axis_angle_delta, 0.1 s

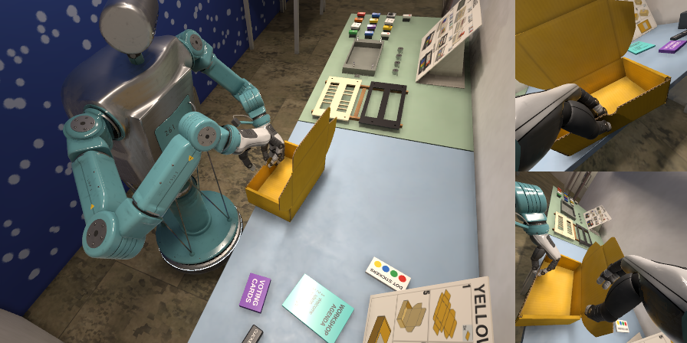R 512 -107 1033, 10 11 -99, 63 76 15, 46, tips 15 17 124, 21 77 125, 4 77 125. L 453 53 833, -6 -33 -94, -99 17 0, 0, tips 15 -39 124, 23 -51 124, 4 -52 125. Base. Camera 763 -569 1590, -33 57 -75, 91 39 -11

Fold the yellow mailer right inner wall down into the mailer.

right position: 1.1 0.8 2.3; rotation: 0.17 -0.17 -0.97 8.7; gripper: 4.6; thumb: 0.0 0.0 0.0; index: 0.0 0.0 0.0; middle: 0.0 0.0 0.0
left position: -0.5 -0.4 -0.1; rotation: 0.00 0.00 1.00 3.0; thumb: 0.4 -3.1 -1.6; index: -0.3 1.2 -0.5; middle: 0.1 1.6 -0.9
base: 0.0 0.0 0.0
